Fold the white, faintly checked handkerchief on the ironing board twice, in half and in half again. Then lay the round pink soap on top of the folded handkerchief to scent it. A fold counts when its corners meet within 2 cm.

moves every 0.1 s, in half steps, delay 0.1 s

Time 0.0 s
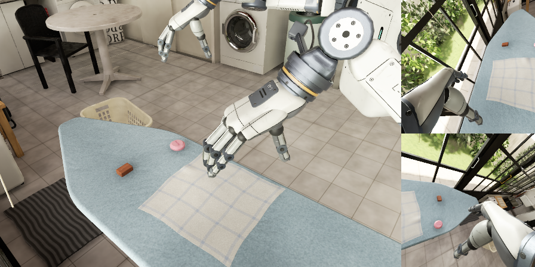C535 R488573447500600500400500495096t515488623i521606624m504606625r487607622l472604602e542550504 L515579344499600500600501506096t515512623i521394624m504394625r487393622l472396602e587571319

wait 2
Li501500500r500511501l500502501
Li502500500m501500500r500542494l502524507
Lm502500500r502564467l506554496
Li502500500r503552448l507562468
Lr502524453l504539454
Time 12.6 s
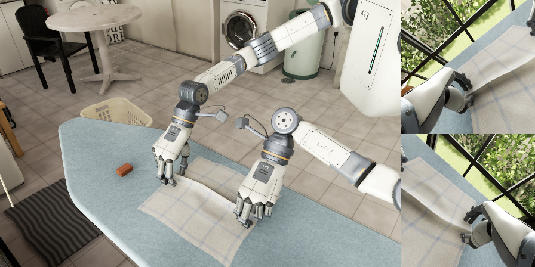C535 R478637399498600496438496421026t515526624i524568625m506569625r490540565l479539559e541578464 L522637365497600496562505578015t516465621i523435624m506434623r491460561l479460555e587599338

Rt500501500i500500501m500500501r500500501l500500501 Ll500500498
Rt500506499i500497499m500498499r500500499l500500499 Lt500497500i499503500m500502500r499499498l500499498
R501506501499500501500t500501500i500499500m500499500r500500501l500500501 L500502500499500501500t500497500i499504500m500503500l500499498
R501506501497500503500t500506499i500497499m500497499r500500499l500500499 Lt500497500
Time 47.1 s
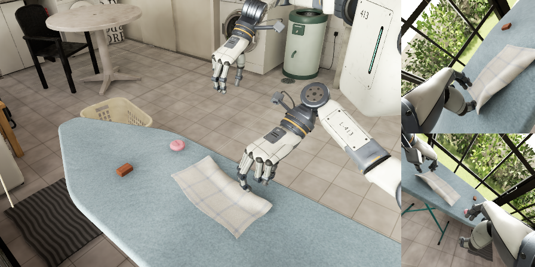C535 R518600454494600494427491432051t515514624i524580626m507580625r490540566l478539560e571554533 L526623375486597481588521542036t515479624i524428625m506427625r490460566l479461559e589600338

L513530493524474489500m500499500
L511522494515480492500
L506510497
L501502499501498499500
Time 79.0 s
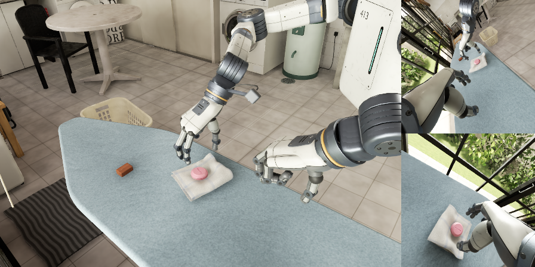C535 R496617402499600499415498448070t515504624i524590626m506589625r490540566l478539559e537565481 L533599348493600506574509433061t515491624i524415626m506415625r490460566l479461559e616541314

R537406521
R523442513
hold
R500500500
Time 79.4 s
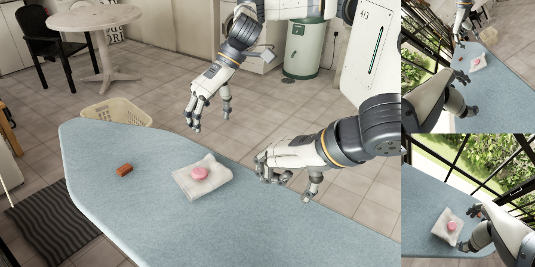C535 R503599406498600498415498448072t515503624i524590626m506590625r490540566l478539559e536556487 L533599348493600506574509433061t515491624i524415626m506415625r490460566l479461559e616541314

hold
R500500500501500501500
hold
hold
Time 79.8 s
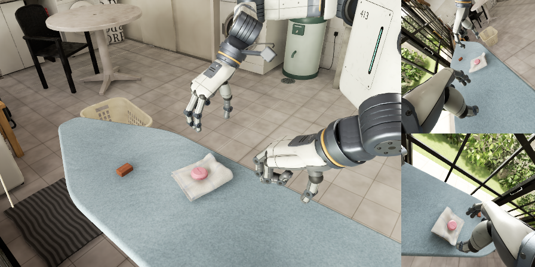C535 R503599407498600499415498448072t515503624i524590626m506590625r490540566l478539559e536556487 L533599348493600505574509433061t515491624i524415626m506415625r490460566l479461559e616541314

hold
hold
hold
hold
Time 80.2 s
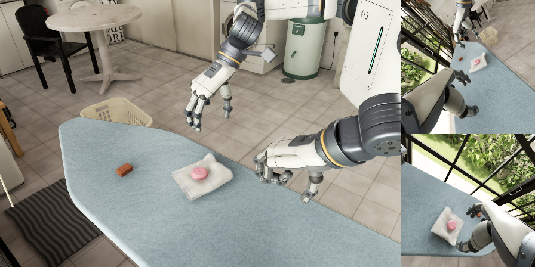C535 R503599407498600499415498448072t515503624i524590626m506590625r490540566l478539559e536556487 L533599348493600505574509433061t515491624i524415626m506415625r490460566l479461559e616541314

hold
hold
hold
hold
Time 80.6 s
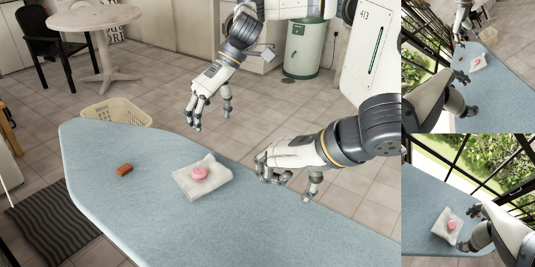C535 R503599407498600499415498448072t515503624i524590626m506590625r490540566l478539559e536556487 L533599348493600505574509433061t515491624i524415626m506415625r490460566l479461559e616541314

done
